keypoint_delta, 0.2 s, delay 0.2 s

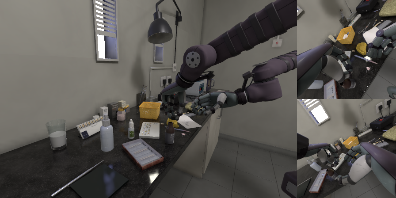R 208 175 560, -83 45 -33, -37 0 93, 58, tips 15 5 140, 21 78 141, 4 78 141, -12 79 136, -27 82 121. L 109 204 562, 0 100 0, 53 0 -85, 14, tips 15 -29 139, 23 -57 140, 5 -57 140, -9 -37 58, -23 -35 52. Camera 1055, 0 23 97, 100 -2 0

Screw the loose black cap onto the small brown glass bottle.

R469521488498501505502501497t500500500i500500500m500499500r500500500l500500500 L491468480502499521500499478t502476492i498513495m500514493r500501500l500500500
